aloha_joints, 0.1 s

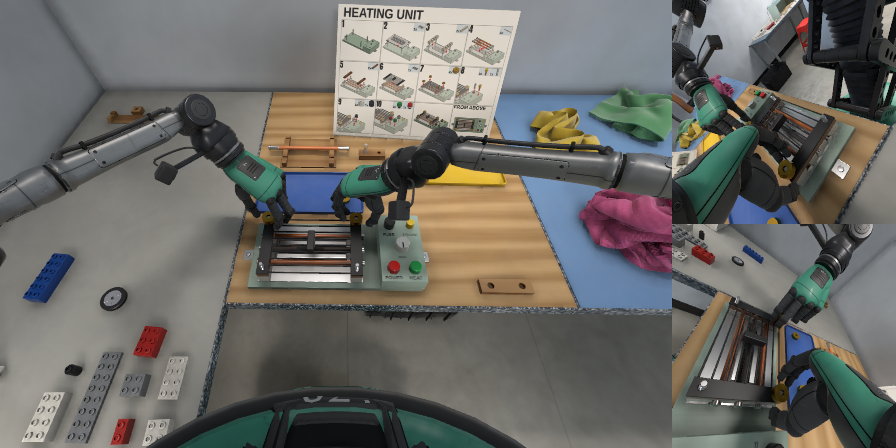R joints 77 43 -99 99 80 -36 -10, 459 -42 868, 0 -1 -100, 41 91 -1, 37, tips 15 20 124, 24 73 125, 7 73 125, -10 40 66, -21 39 59. L joints 61 40 -72 77 105 -77 -87, 461 137 867, 0 -1 -100, 41 91 0, 37, tips 15 -21 124, 24 -72 125, 6 -73 125, -10 -40 66, -21 -39 59. Torso joints 318. Base. Head 0 52. Camera 98 0 1364, 57 0 -82, 0 -100 0
[1.069, 0.702, -1.251, 1.346, 1.833, -1.340, -1.517, 0.38, 0.015, -0.021, 0.124, 0.024, -0.072, 0.125, 0.006, -0.073, 0.125, -0.010, -0.040, 0.066, -0.021, -0.039, 0.059, 1.336, 0.743, -1.723, 1.730, 1.398, -0.634, -0.170, 0.39, 0.015, 0.020, 0.124, 0.024, 0.073, 0.125, 0.007, 0.073, 0.125, -0.010, 0.040, 0.066, -0.021, 0.039, 0.059, 0.318, 0.000, 0.000, 0.000, -0.001, 0.909]

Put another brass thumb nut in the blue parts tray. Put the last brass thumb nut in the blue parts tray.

[1.133, 0.580, -1.291, 1.198, 1.824, -1.546, -1.788, 0.38, 0.015, -0.021, 0.124, 0.024, -0.072, 0.125, 0.006, -0.073, 0.125, -0.010, -0.040, 0.066, -0.021, -0.039, 0.059, 1.228, 0.765, -1.622, 1.844, 0.928, -0.743, 0.451, 0.39, 0.015, 0.020, 0.124, 0.024, 0.073, 0.125, 0.007, 0.072, 0.125, -0.010, 0.040, 0.066, -0.021, 0.039, 0.059, 0.318, 0.000, 0.000, 0.000, -0.001, 0.908]
